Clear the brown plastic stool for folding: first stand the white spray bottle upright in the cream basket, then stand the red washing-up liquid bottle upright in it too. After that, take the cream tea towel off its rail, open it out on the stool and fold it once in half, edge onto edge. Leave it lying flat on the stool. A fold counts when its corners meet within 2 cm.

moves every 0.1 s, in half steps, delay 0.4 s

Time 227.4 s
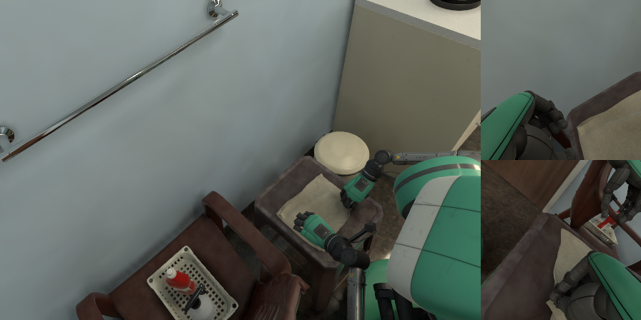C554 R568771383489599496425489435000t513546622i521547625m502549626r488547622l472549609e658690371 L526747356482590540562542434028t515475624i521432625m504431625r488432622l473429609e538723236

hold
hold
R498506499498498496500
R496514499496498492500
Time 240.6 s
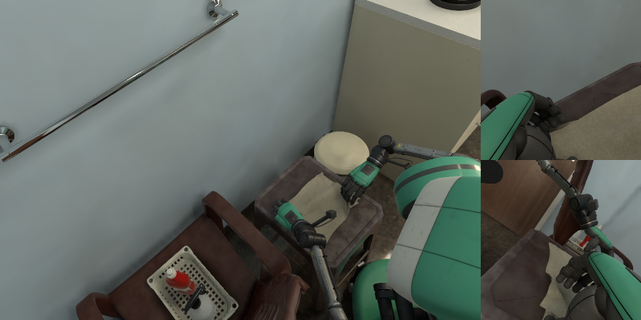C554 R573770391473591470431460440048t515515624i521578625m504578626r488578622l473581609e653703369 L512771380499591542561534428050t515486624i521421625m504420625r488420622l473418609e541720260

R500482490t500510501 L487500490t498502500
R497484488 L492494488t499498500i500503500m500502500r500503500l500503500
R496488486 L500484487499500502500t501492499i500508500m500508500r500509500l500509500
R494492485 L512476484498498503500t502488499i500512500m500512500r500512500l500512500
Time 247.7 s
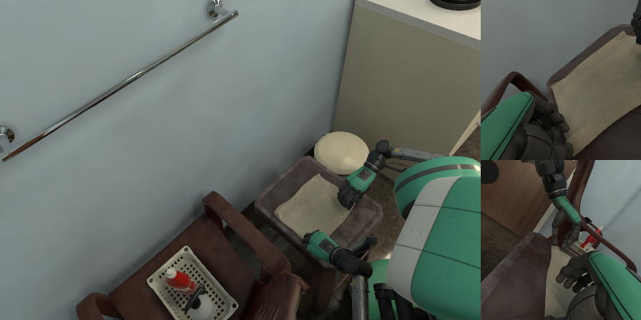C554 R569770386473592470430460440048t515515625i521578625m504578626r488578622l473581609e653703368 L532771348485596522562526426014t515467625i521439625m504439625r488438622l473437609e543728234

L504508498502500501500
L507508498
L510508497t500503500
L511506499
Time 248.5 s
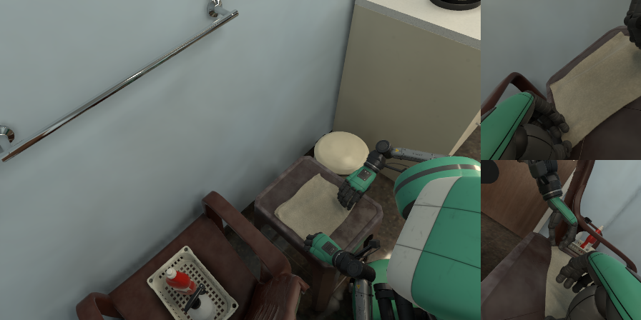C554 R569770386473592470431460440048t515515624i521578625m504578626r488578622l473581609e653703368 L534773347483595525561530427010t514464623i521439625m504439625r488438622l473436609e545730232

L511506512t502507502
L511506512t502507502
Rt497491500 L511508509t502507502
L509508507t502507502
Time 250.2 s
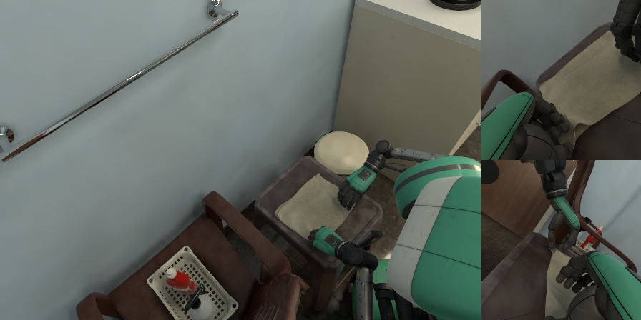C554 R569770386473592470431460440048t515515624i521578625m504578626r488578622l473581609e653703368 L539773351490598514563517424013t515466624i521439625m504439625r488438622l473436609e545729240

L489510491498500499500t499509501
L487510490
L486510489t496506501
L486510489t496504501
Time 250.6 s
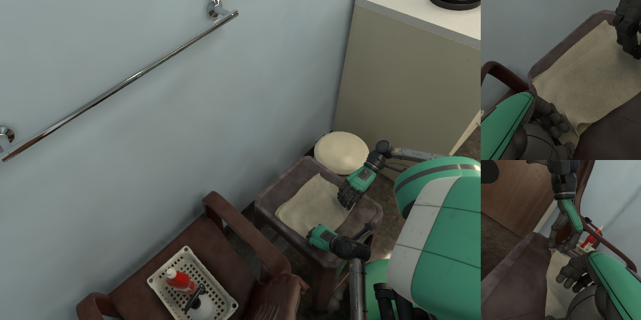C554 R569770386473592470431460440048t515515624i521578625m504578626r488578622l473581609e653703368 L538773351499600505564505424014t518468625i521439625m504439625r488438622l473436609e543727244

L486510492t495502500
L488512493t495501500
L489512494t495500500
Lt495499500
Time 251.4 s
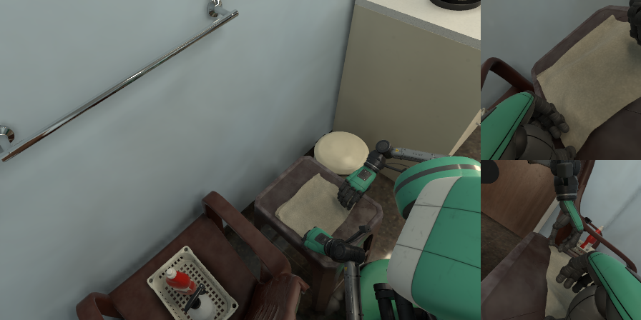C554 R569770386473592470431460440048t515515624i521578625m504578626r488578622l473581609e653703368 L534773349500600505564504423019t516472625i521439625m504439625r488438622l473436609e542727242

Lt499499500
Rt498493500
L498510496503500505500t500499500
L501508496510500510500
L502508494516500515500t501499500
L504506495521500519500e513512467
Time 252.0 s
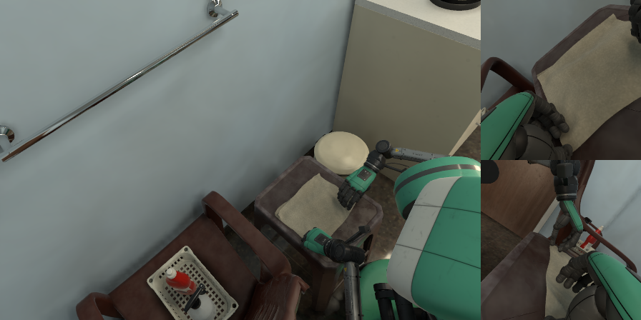C554 R569770386473592470431460440048t515515624i521578625m504578626r488578622l473581609e653703368 L534773348499600505564504423015t513468625i521439625m504439625r488438622l473436609e542727242

L507506495521500519500
L507506498518500517500t501501500
L510508503513500510500t502501500
L511508509t502502500
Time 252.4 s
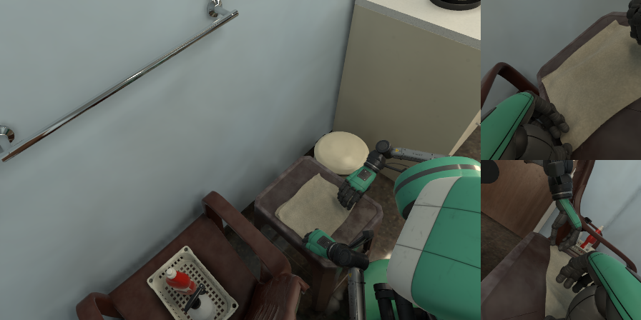C554 R569770386473592470431460440048t515515624i521578625m504578626r488578622l473581609e653703368 L534773348490598515563518425013t514467624i521439625m504439625r488438622l473436609e544729237

L513506510t503503501
L513506510t503505501
Rt498494501 L511506509
L509506507t502506502
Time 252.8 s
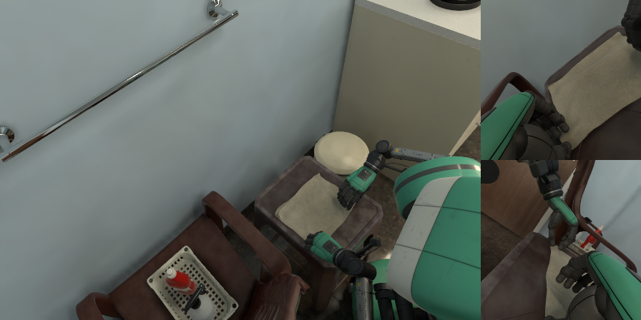C554 R569770386473592470431460440048t515515624i521578625m504578626r488578622l473581609e653703368 L535773348483596524562529427011t513465623i521439625m504439625r488438622l473436609e546730234

Lt502507502
Lt502507502
L502506501t502508502
Rt498493500
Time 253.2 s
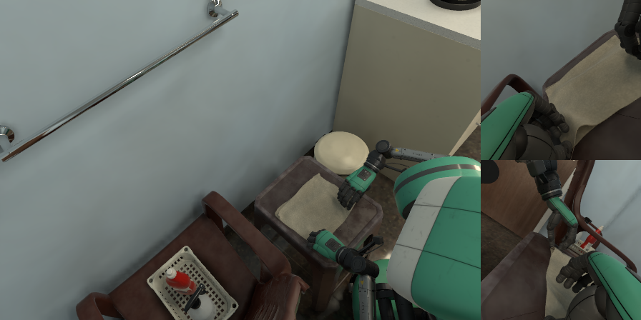C554 R569770386473592470431460440048t515516625i521578625m504578626r488578622l473581609e653703368 L537773350483595524562530427011t515465623i521439625m504439625r488438622l473436609e548731236

L502506501498500499500t502509502
L502508501494500495500
L499508502487500490500
L498510503483500486500t502509502
L499510504479500481500t502510502
L499512504479500481500
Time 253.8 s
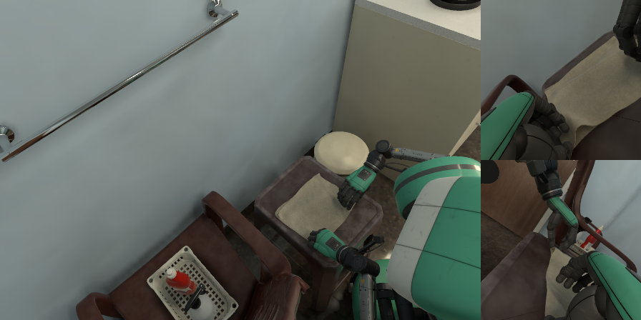C554 R569770386473592470431460440048t515516625i521578625m504578626r488578622l473581609e653703368 L538773351484596523562528427012t515466624i521439625m504439625r488438622l473436609e547731236

R500506503t498493499 L502512504481500482500t502510502e486486530
R505506507 L502510501486500489500
R508506509 L500510500t502509502
R510504510t498492500 Lt501509502
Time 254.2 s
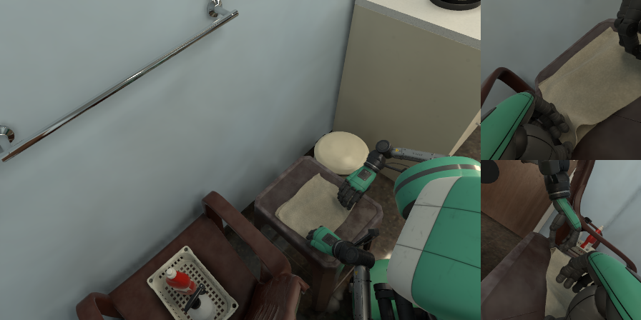C554 R569770386473592470431460440048t515516625i521578625m504578626r488578622l473581609e653703368 L538773351494599510564512424013t515467624i521439625m504439625r488438622l473436609e545729242

R510504510
R510504510
R511504509
R509504507t500493501 Lt500507502
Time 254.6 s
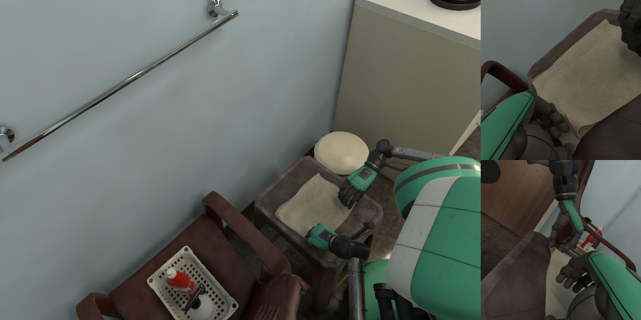C554 R570771387473592470431460440048t514516624i521578625m504578626r488578622l473581609e653703368 L537773351499600505564504423015t516469624i521439625m504439625r488438622l473436609e544727245

R507504508
hold
R503504502t501493501 Lt500507501
Lt499506501
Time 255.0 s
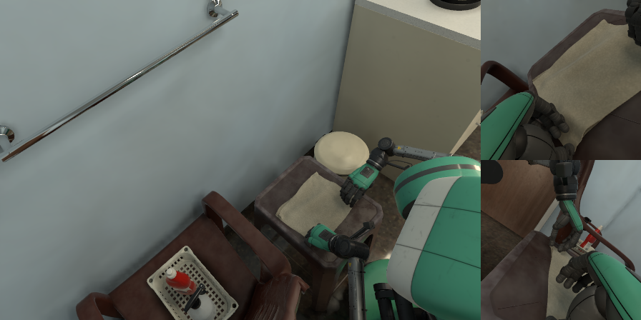C554 R572770388473592470431460440048t514515624i521578625m504578626r488578622l473581609e654703368 L537773351499600505564504423015t516469625i521439625m504439625r488438622l473436609e544727245

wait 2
R502502501 Lt499506501
R500496500
R496486499t501493500
R489478501
R469472504t500502500 Lt499505500
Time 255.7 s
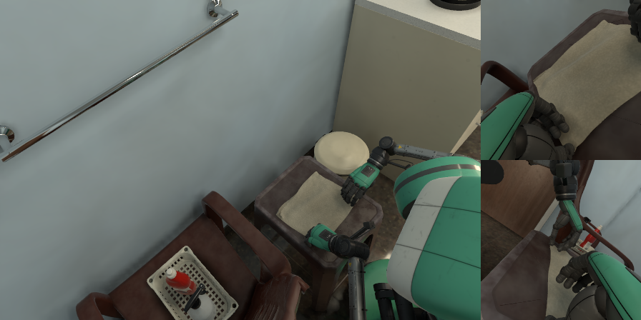C554 R573770389473591470431460440047t514516624i521578625m504578626r488578622l473581609e654702368 L538773352499600505564504423015t515469625i521439625m504439625r488438622l473436609e544727245

R451470504t500505500
R432470505t500506500e477514533
R421470506
R414476505
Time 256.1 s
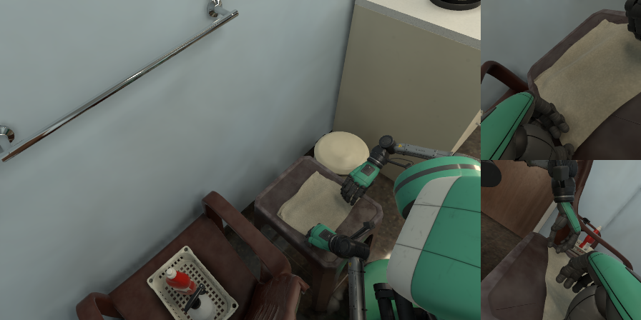C554 R572768389473592470431460440054t515509625i521578625m504578626r488578622l473581609e654701369 L538773352499600504564504423015t515469625i521439625m504439625r488438622l473436609e544727245

R412482501 Lt499504501
R408492496500500500500
R405498494
R404504492e435524546
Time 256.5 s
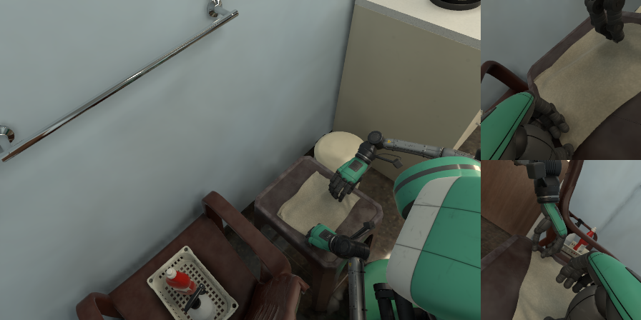C554 R559762391473591470431460440049t515514625i521578625m504578626r488578622l473581609e650703375 L538774352499600505564504423015t515469624i521439625m504439625r488438622l473436609e544728245

R402506491e431524542 Lt499503502
R402506491
R404508492
R414512493 Lt499503501
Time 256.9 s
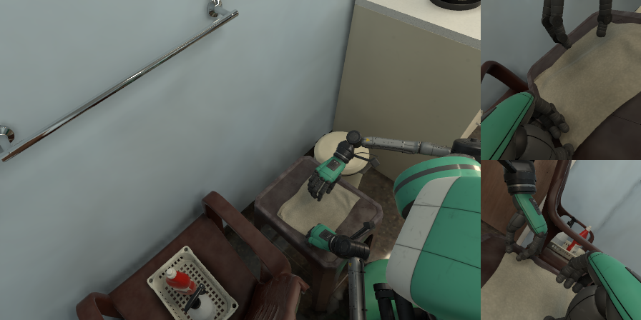C554 R537759391473592470431460440048t515515625i521578625m504578626r488578622l473581609e636708389 L538774352499600505564504423015t515469624i521439625m504439625r488438622l473436609e544728245

R425516494
R447522496
R471518498 Lt499503500
hold
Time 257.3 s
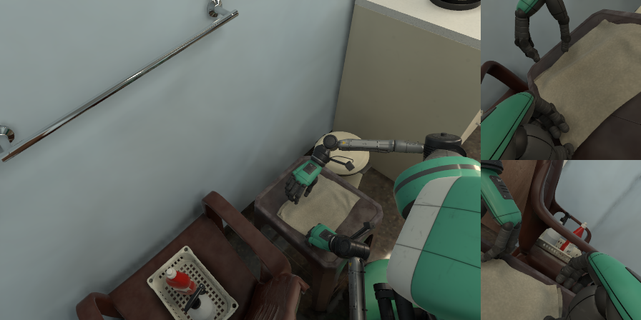C554 R520761389473592470431460440048t515515625i521578625m504578626r488578622l473581609e624710396 L538773352499600505564504423014t515468625i521439625m504439625r488438622l473436609e544728245

hold
R500500500500500500500 L500500500500500500500
hold
hold
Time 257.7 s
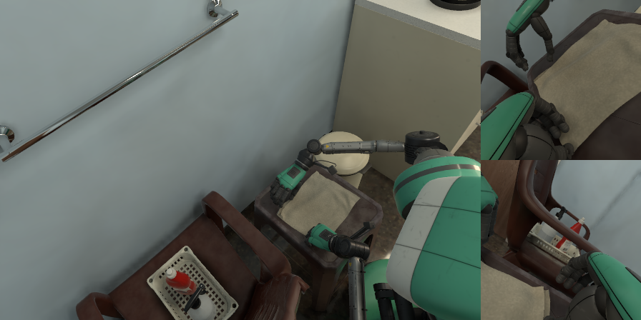C554 R508764389473592470431460440048t515515625i521578625m504578626r488578622l473581609e614712400 L538773352499600504564504423014t515468625i521439625m504439625r488438622l473436609e544728245

Lt500501500
Lt500500499
Lt500499500
R498502499
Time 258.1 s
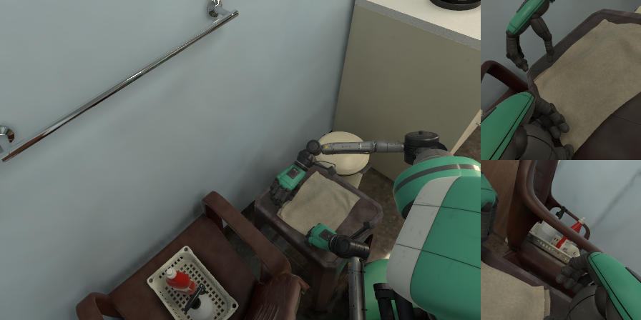C554 R508765389473592470431460440048t515515625i521578625m504578626r488578622l473581609e614712400 L538773352499600504564504423016t514470625i521439625m504439625r488438622l473436609e544728245

R492506497 L500502500
R488512496 L500504500t501499500
R485516493499500502500 L500506500
R487516494 Lt501498500
R492516497
R496516499
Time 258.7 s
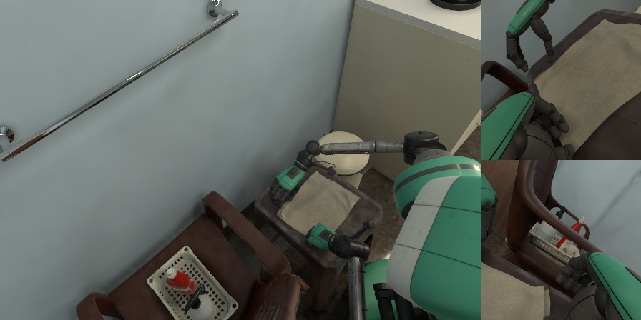C554 R507765388473592470431460440048t515515625i521578625m504578626r488578622l473581609e612713400 L538773352499600504564504423016t514469625i521439625m504439625r488438622l473436609e544728245

R497516500
R495510503 Lt501498499
R494504508
R493504509
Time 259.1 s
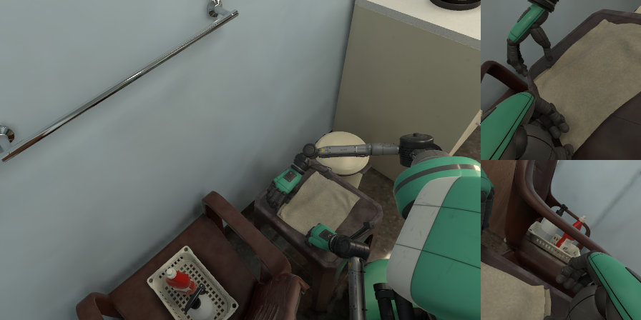C554 R504769387473591470431459440048t515515625i521578625m504578626r488578622l473581609e610715400 L538773352499600504564504423015t514469625i521439625m504439625r488438622l473436609e544728245

R491502511t499499500 L500506500t501499500
R490502510t498498500
R491502508
R495502506t498497500
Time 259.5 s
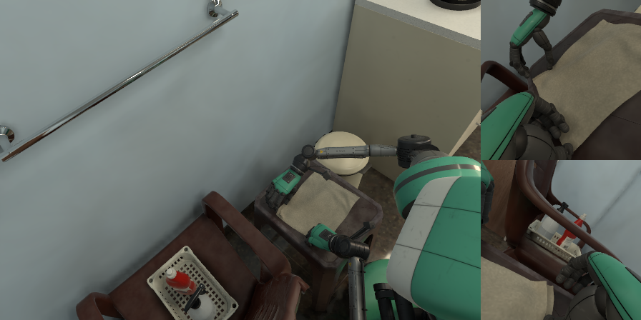C554 R503770388473591470431459440047t516517625i521578625m504578626r488578622l473581609e608715400 L538774352499600504564504423013t515467624i521439625m504439625r488438622l473436609e544728245

R498502503 Lt501500500
Rt498496500
Rt497496500 Lt502501501m500500501
hold
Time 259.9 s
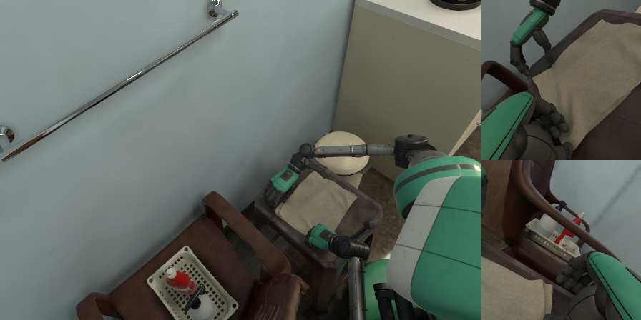C554 R502770390473591469431459440046t516517624i521578625m504578626r488578622l473581609e607715400 L538774352499600504564504423013t515467624i521439625m504439625r488438622l473436609e544728245

hold
Lm500499500
Rt498496500
R498502503 Lt502502500
R495502506
R494502508
R493502509t497496500
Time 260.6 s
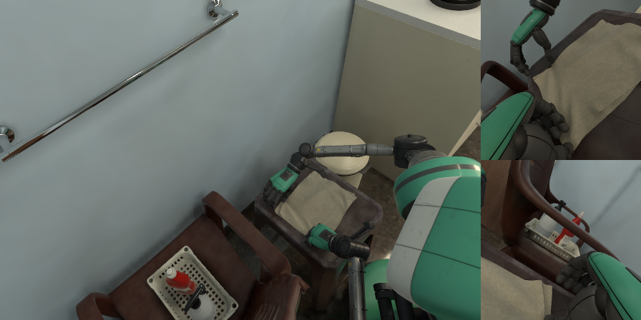C554 R502770390473591470431459440047t515516624i521578625m504578626r488578622l473581609e606715400 L538773352499600505564504423013t515467625i521439625m504439626r488438622l473436609e544728245

R491502508
R491502508
Rt498497500 Lt501502501
hold
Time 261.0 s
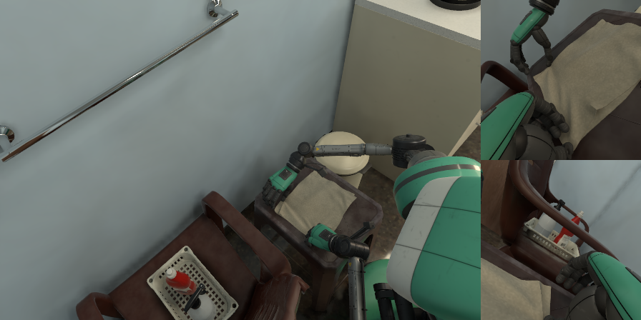C554 R501770391473591470431459440048t515515624i521578625m504578626r488578622l473581609e606715400 L538774352499600505564504423014t515467624i521439625m504438625r488438622l473436609e544728245

hold
R500500500t498498500 Lm499501500
R500496500
R500490500 Lt501503500
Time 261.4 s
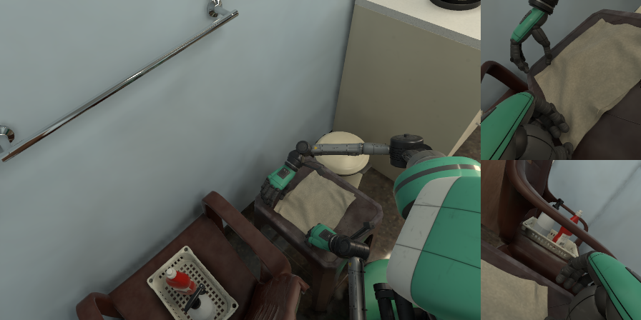C554 R499770393473591470431459440049t515514624i521578625m504578626r488578622l473581609e604715401 L538773352499600505564504423014t515467624i521439625m504438625r488438622l473436609e544728245

R503482500t500499500 L501502498
R508480503t502502500 L501494498m501500500
R511482506 L502484501
R514486508 L503474510506502502500t500500501
R517490514 L508472519512504502500t499499500
R520494516 L515478535519506505500t499498500
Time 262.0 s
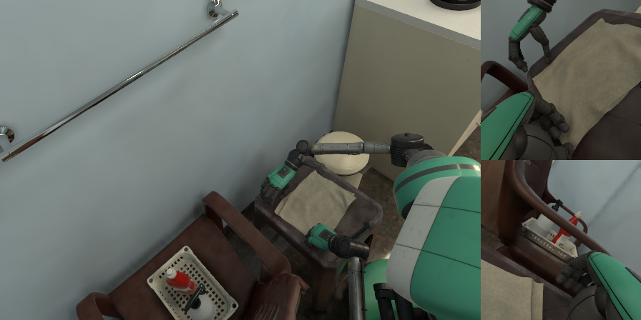C554 R500768393473591470431459440051t513513624i521578625m504578626r488578622l473581609e605714402 L538773352499600504564504423015t516468624i521439625m503439625r488438622l473436609e544728245

R522496515 L523482549528508507500
R523498516 L526488557534510509500e516512505
R523498516 L526490557535510507500e529520505
R522500515 L526498554533510506500e545528508
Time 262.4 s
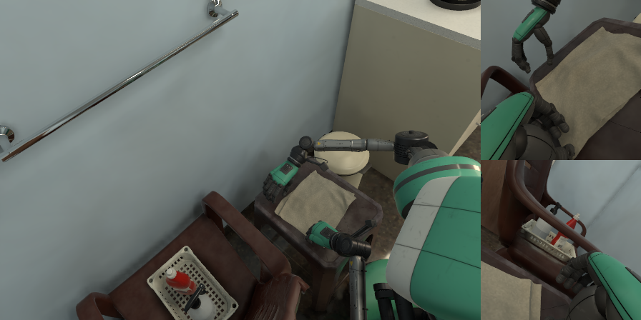C554 R503765395472591470431459440049t515515624i521578625m504578626r488578622l473581609e608712402 L539769354498600510563509423015t515469625i521439625m504439625r488438622l473436609e544728246

R522502515 L526506551529512505500e545526508
R522506515 L524514544525512504500e535518510
R518506512 L523518539523510503500e528512510
R514506508 L519516528519508502500e522510507
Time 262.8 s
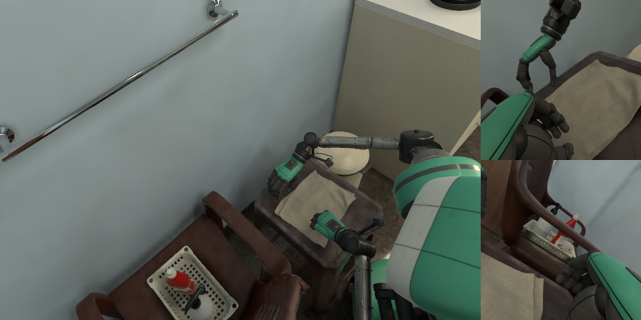C554 R507765398472591470431459440049t515515624i521578625m504578626r488578622l473581609e611712402 L543766365495595529557527423014t515468625i521439625m504439625r488438622l473436609e547730247

R511504506 L513512518512506502500
L505506509506504499500
R502500501 L503502502503502500500
hold
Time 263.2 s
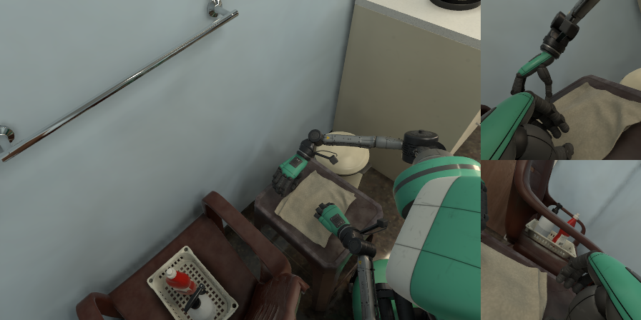C554 R512765401472591469431459440049t515515624i521578625m504578626r488578622l473581609e613712401 L549768376496587549550544425014t515468625i521439625m504439625r488438622l473436609e556734249

hold
R496502492 L497502498
R492504484 L495504493
R491508480 L493508489
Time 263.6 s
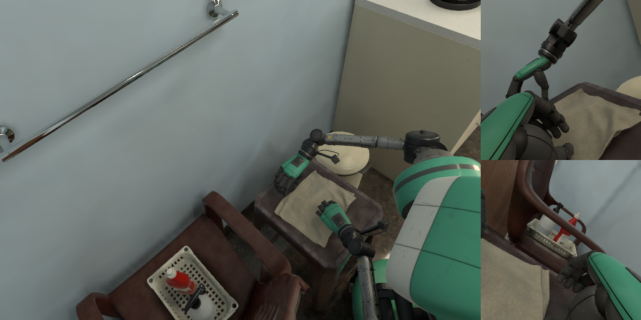C554 R513766401472591469431459440049t515515624i521578625m504578626r488578622l473581609e614712401 L550769378497585552548547426014t515468625i521439625m504439625r488438622l473436609e557735250

R492510478 L493510489
R494510485 L495512493
R498510493 L498514496
R498512499
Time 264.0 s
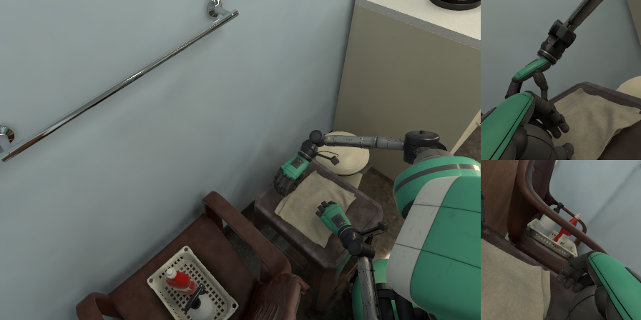C554 R512767400473591469431459440049t515515624i521578625m504578626r488578622l473581609e614712400 L550770378497585552548547426014t515468625i521439625m504439625r488438622l473436609e557735249

R499512502 L498508499
R495508506
R494504511 Lt499504501
R493502512 Lt499505501
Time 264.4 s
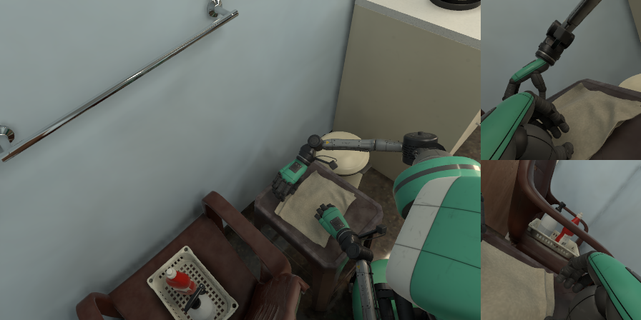C554 R511769397473591470431459440049t515515624i521578625m504578626r488578622l473581609e613713400 L549772376497585552548547426011t516465624i521439625m504439625r488438622l473436609e557736248

R492502514 Lt498506501
R492502514 Lt498507501
R492500514
R492500514t499497501 Lt498508502
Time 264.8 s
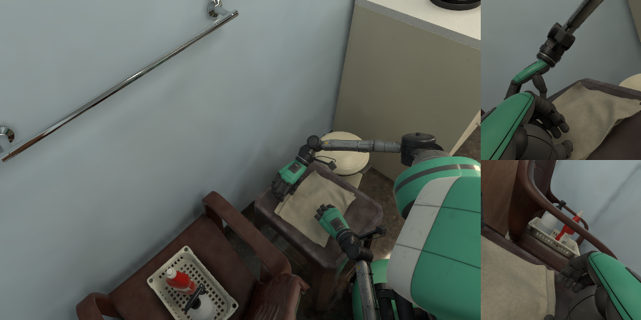C554 R510770398473591469431459440047t516516624i521578625m504578626r488578622l473581609e611714400 L549772376497585553548547426011t516464624i521439625m504439625r488438622l473436609e557736248

R490502513
R491502511t497497500 Lt498509502
R493502509
R495502509t494497500 Lt498510502
